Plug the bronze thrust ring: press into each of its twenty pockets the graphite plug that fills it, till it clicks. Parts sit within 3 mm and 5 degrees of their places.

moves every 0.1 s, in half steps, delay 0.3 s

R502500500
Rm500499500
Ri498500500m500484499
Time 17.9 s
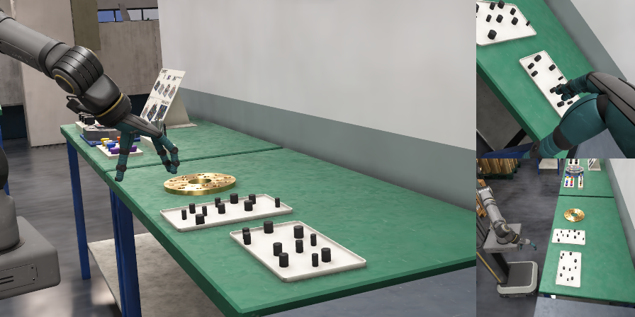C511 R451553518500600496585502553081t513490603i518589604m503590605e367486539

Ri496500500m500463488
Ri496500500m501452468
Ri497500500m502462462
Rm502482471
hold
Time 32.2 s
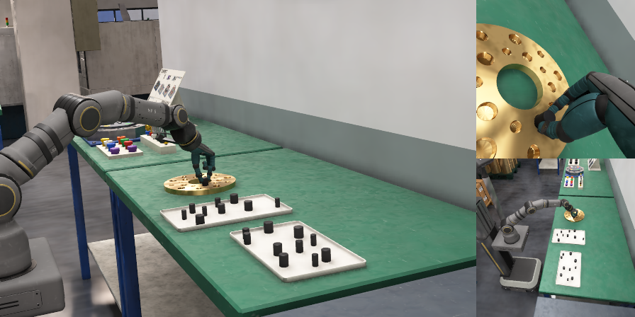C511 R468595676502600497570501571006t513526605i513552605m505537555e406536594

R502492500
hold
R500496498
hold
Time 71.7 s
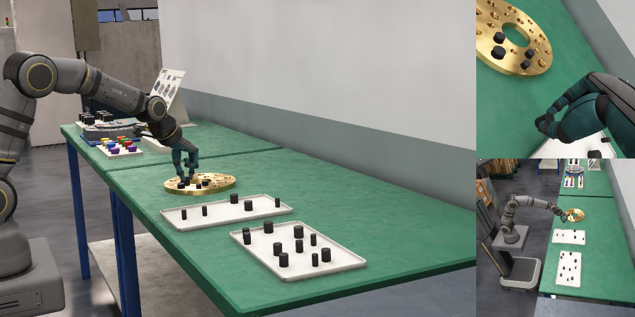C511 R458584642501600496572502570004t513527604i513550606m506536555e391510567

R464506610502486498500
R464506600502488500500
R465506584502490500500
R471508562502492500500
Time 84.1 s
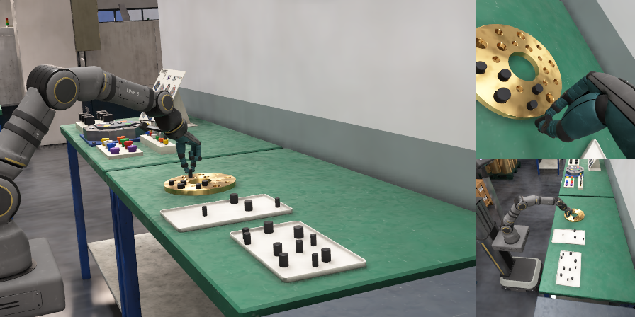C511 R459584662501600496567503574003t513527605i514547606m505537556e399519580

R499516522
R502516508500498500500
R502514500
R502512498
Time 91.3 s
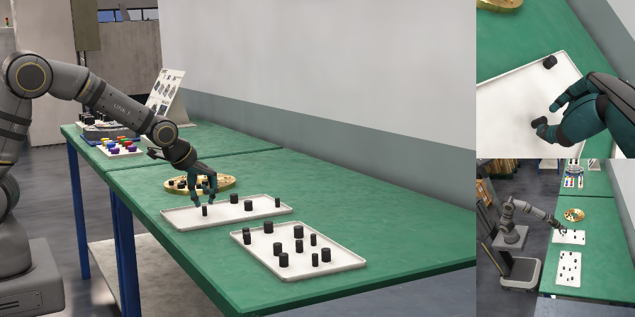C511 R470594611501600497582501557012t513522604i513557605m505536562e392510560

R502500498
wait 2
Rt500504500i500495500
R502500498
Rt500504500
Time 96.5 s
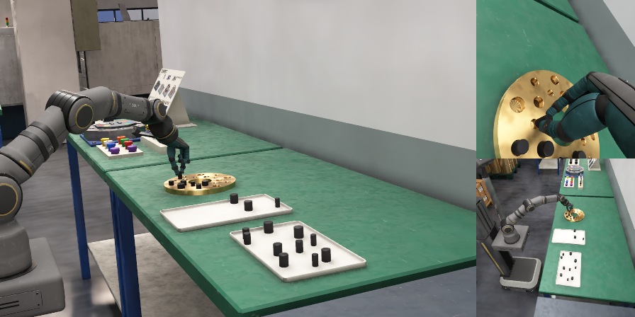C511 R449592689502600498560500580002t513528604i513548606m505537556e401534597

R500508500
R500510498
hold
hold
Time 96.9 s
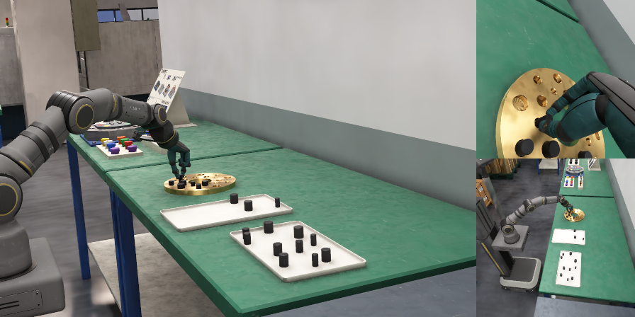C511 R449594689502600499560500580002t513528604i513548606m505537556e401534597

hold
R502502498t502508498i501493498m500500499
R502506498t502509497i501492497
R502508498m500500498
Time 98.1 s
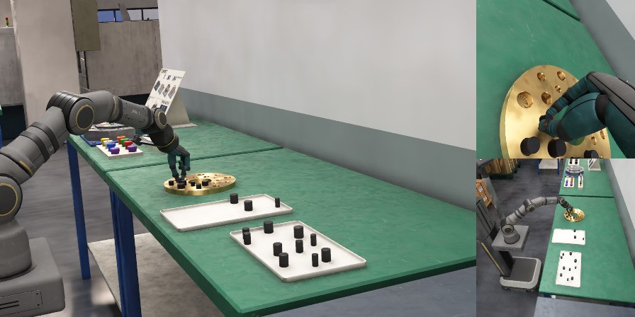C511 R449597689502600500560499580002t514528605i513548606m506538553e401535597

hold
R502494498t500505499i501496499
R502490498t500501500i500501500
R502480498t500499500
R500468496t500499500i500502500
R500458496t500498500i499503500
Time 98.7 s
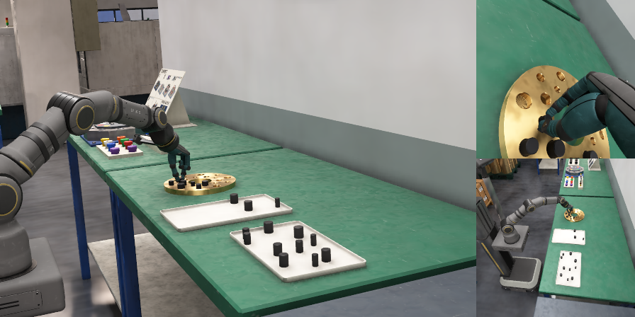C511 R449596689502600499560500580003t514527605i513548606m506538553e401535597

R500450498498500500500t500494500i499508500m500500502
R500442498496500500500t499495500m500498504
R498442498m500499503
R498452496496500500500m500499506
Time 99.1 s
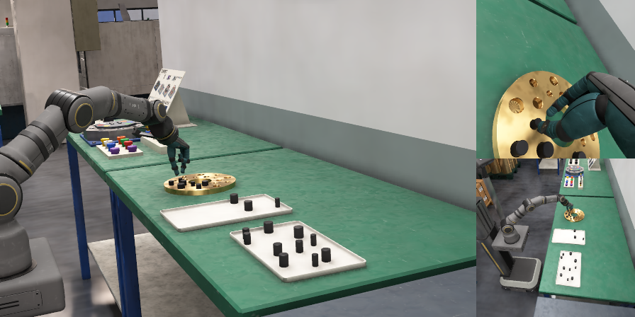C511 R449590689502600499560500580006t513526605i513550606m506538553e401533597

R498464496
R500480498
R502490498
Rm500500502
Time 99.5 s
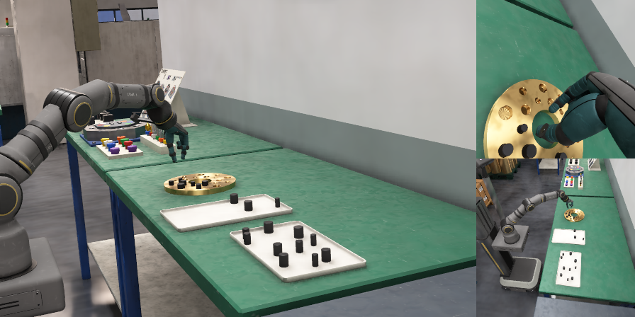C511 R449580689502600497560501580012t513522605i513556606m506536558e400533597

hold
hold
B503502500
B513507500
B527515500
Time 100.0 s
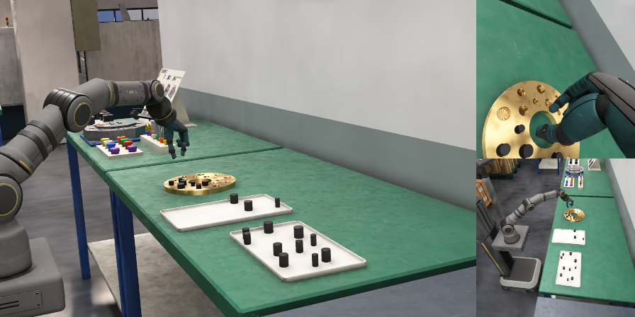C511 R449578689502600497560502580012t513521605i513557606m506536562e400533597

B539521499
B546526499
B548527500
B546526500
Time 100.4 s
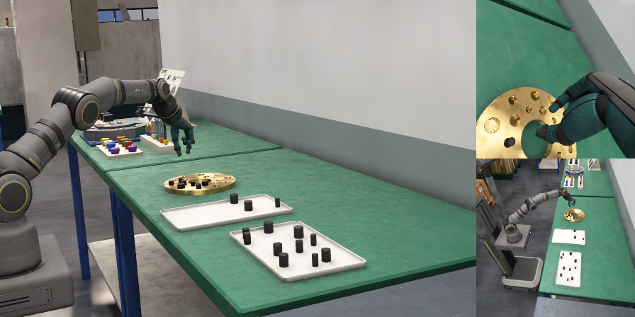C511 R454578695502600497560501580013t513521605i513557606m506536562e404533602

B540522500
B530516500
B516509500
hold
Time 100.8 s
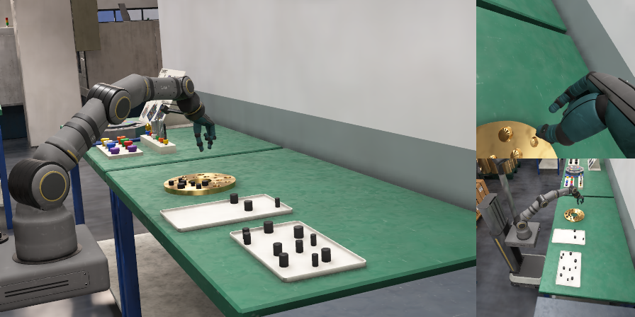C511 R469579714502600496560502580013t513521605i513557606m506536562e418533620

hold
hold
hold
hold
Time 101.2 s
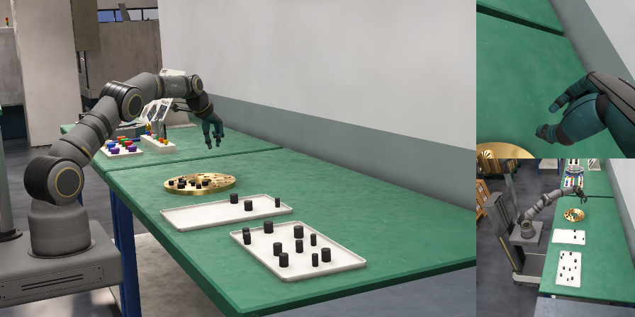C511 R473578719502600497560502580013t513521605i513557606m506536562e424533627

hold
R502498496t500502500i500499500
R505500486t500496500i500505500
R508500469500502500500
R513500453500504500500i500504500
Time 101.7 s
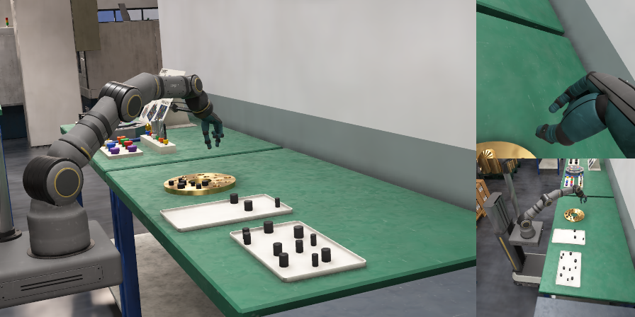C511 R473579719502600497560502580013t513521605i513557606m506536562e424533627

R519500439500506500500
R523502419500508500500
R526504402500510500500
R530502390500512500500
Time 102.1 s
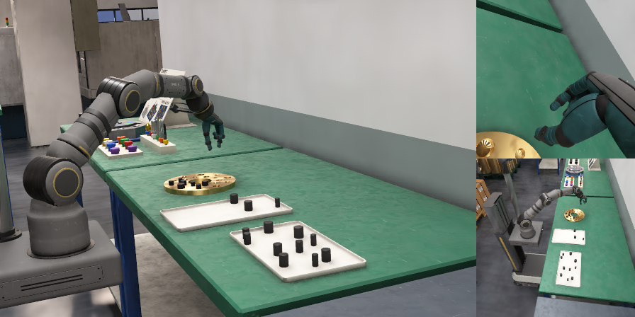C511 R475579714502600497561502579018t513518605i513561606m506536562e424529624

R530500388500512502500
R531502384500512502500
R531506382498512502500
R529510380498512500500
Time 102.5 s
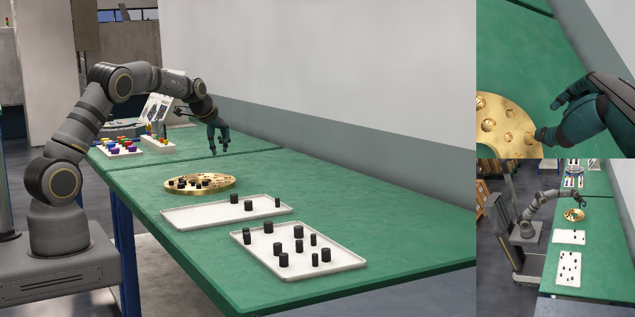C511 R479580697502600497566501575019t512517605i513561606m506536562e422519612

R523510380498512500500
R519508379500512500500
R515504377500512502500
R511506383500510502500
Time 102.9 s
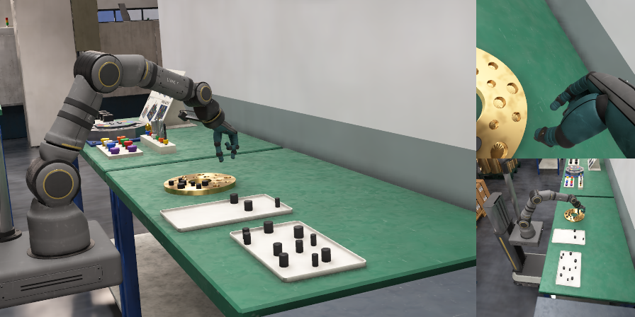C511 R485581675501600497572501570019t512517605i513561606m506536562e418512600

R510510391498510500500
R507516407498508500500
R502518424498508500500
R501520448
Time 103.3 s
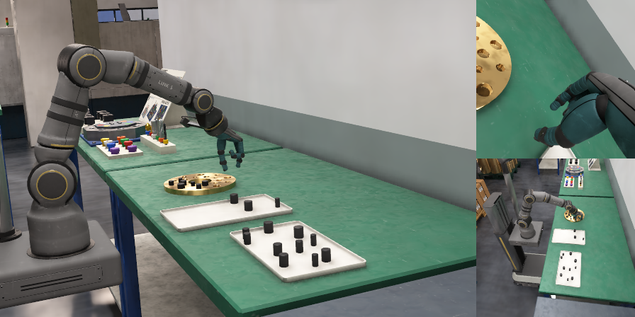C511 R488582652501600498577501564019t512517605i513561606m506536562e411508591

R500522466500504502500
R501520484
R502518494
R502514498
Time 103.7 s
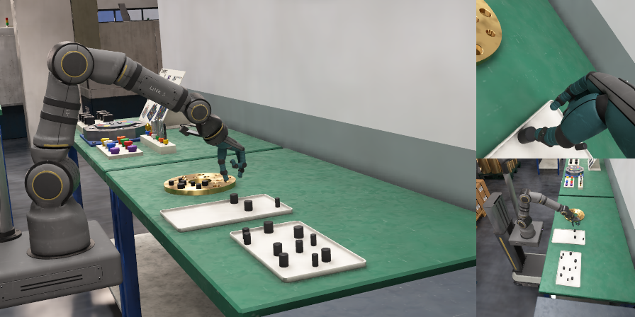C511 R488585637501600497580501560019t512517605i513561606m506536562e406506588

R502510500
R500506500
hold
hold
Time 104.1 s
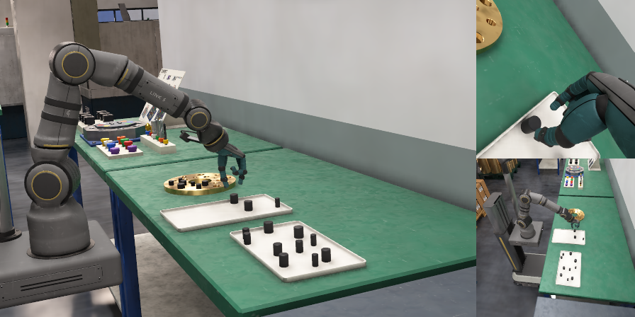C511 R488589635500600497580502559019t512517605i513561606m506536562e408506588

hold
hold
hold
R500502500
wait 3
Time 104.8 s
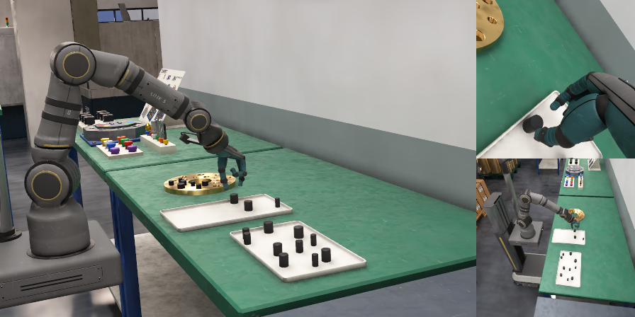C511 R488590635500600497580502559019t512517605i513561606m506536562e408507588

R502508502
R502518502498500498500
R502526502
R502526500
R500524500
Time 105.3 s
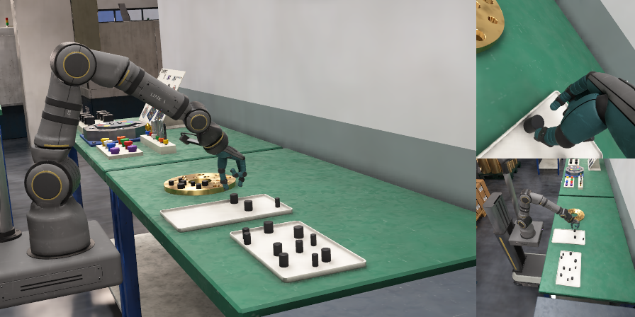C511 R488590636500600497580502559019t512517605i513561606m506536562e408507588

R500518498
hold
hold
R502500500
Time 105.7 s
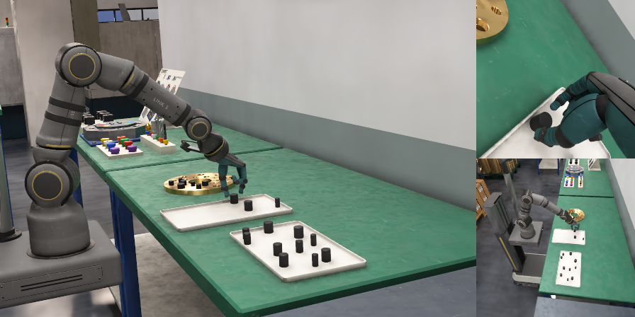C511 R488595636501600496580502559019t512517605i513561606m506536562e411507588

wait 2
Rt500509500i500494500
hold
Rt500508499i500494499
Rt500508499i500493499
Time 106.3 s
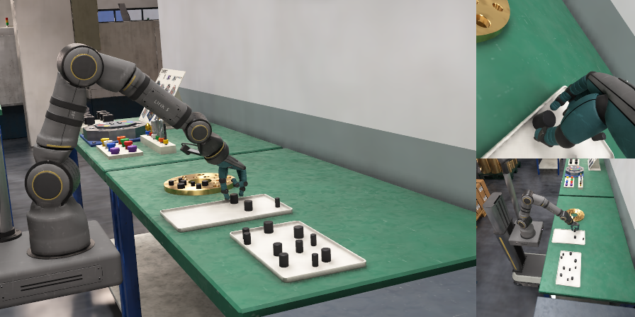C511 R488597636501600496580502559019t512517605i513561606m506536562e412508588

Rt500503499i500497499
Rt500507498i501493499m500500499
Rt501508498i502492498m500500497
hold
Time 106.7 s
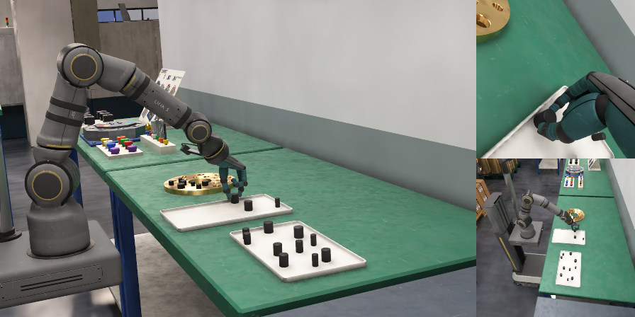C511 R488597636501600496580502559008t513525605i512555605m506536562e412508588

R500494500i501492498m500500497
R500486500m500500497
R500472502
R500458504
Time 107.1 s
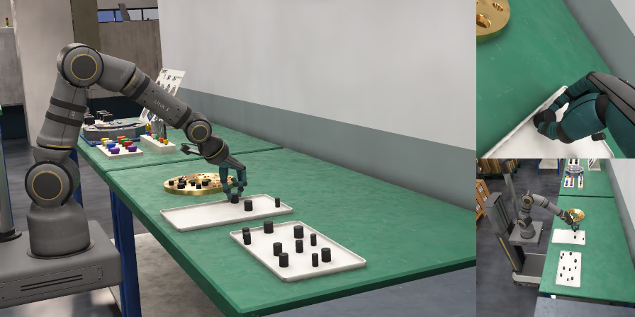C511 R488597636501600496580502559007t513526605i513555605m506536560e412508588

R497452522500496500500m500500497
R493458548500494502500
R484466577500492502500
R476476598500490500500
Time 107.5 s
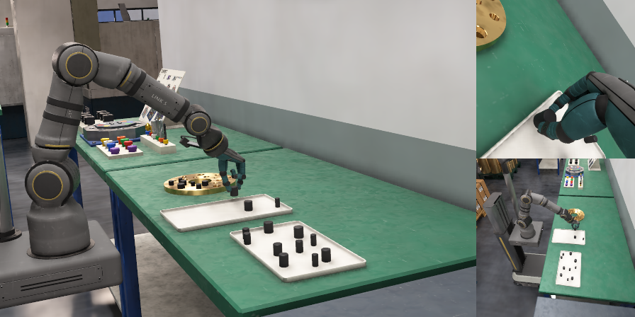C511 R488591637501600496580501560007t513526605i513555605m506536557e409507588

R468484606502488500500
R466496604502488500500
R467506592502490500500
R468512578500492500500
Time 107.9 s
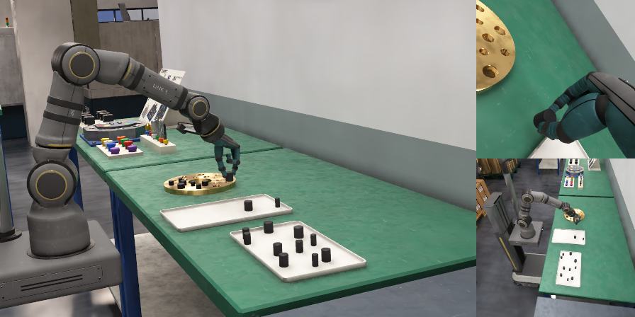C511 R485585652501600496577502564007t513526605i513555605m506536555e409507591

R473516560500494500500
R482516541
R489516523502498500500
R496514508
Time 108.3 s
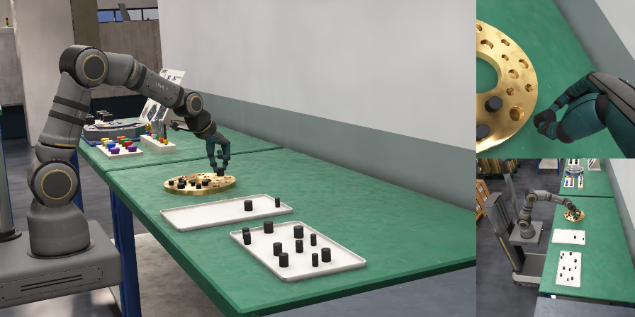C511 R478586669501600496573502569007t513526605i513555605m506536555e412509597

R500512500
R500508498
R500504498
R500502498
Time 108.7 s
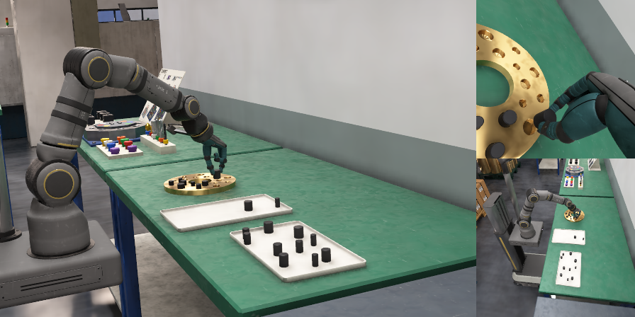C511 R476589673501600497572501570007t513526605i513555605m506536555e413510600

hold
hold
hold
R500506498
R498514496
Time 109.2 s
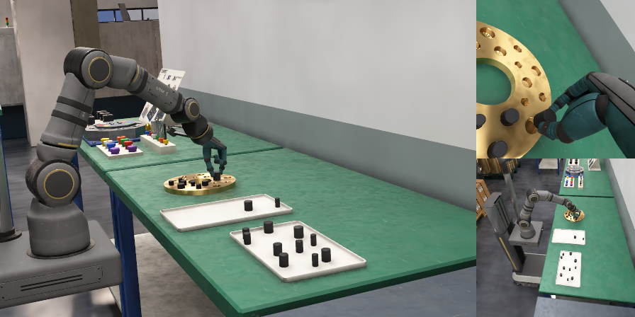C511 R476590673501600497572501570007t513526605i513555605m506536555e413510600

R498518496
R498516496
R500510498
R500504498
hold
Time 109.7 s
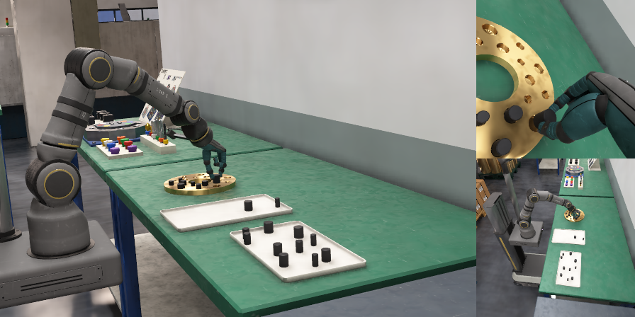C511 R476592672501600497572501570007t513526605i513555605m506536555e414510600

hold
R502504498
R502508498
R502510500
R502510500
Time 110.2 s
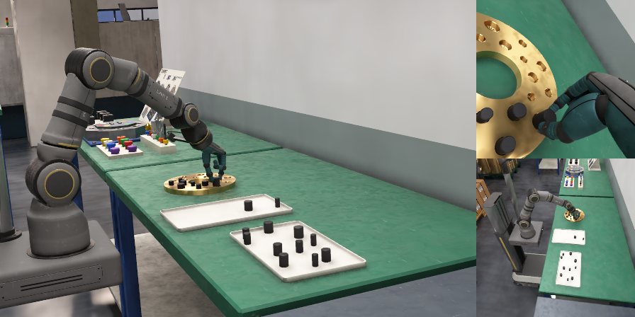C511 R475594672501600497572501570007t513526605i513555605m506536555e414510600

hold
R500502500
hold
hold
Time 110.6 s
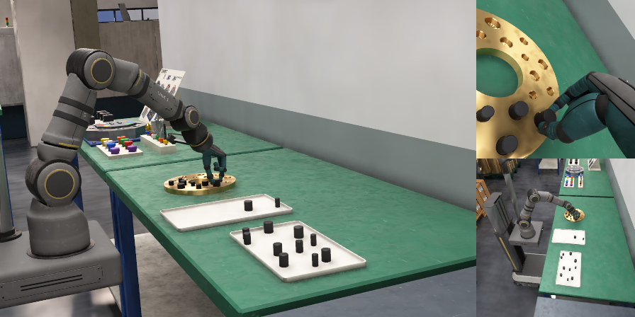C511 R476595672501600497572501570007t513526605i513555605m506536555e415511601

hold
R502504498t500509497i502491497m500501499
R502510498
R504512500
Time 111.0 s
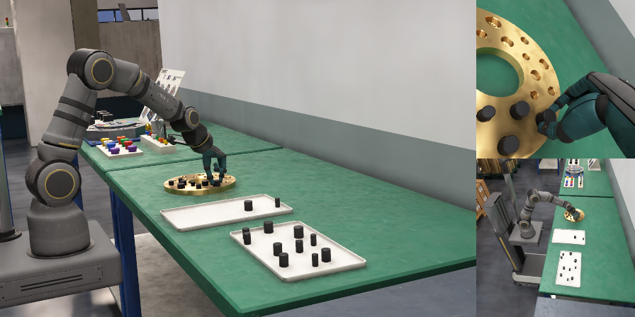C511 R476596672501600497572501570007t513526605i513555605m506536555e415511601

R502508500i501491498m500501499
hold
R504504498
R504498498
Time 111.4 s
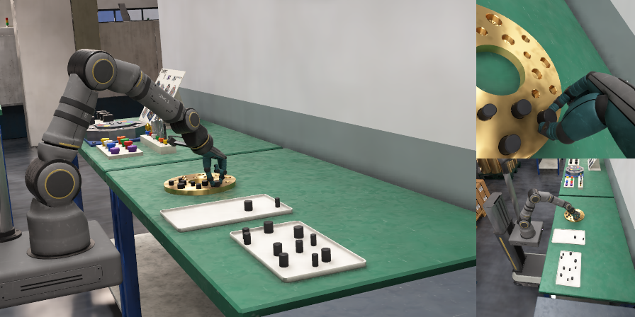C511 R476597672501600497572501570008t513526604i514554605m506537554e415511602

R502492498
hold
hold
hold
R502490500t500505499i500496499
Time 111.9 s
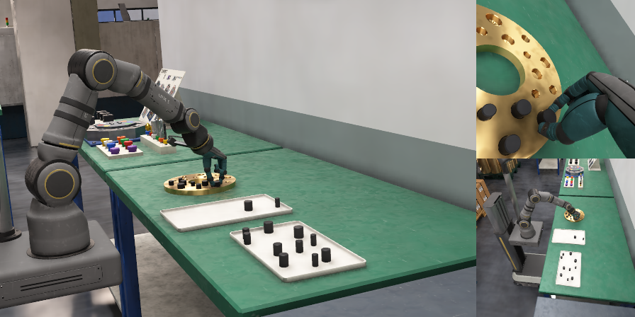C511 R476597672501600497572501570008t513525604i513554605m506538553e415511601

R502486500t500501500i500501500
R502474498t500499500
R506464492500502500500t500499500i500502500
R517460475498506500500t500496500i500504500m500500501
R529460452498510500500t500493500i500506500m500499504
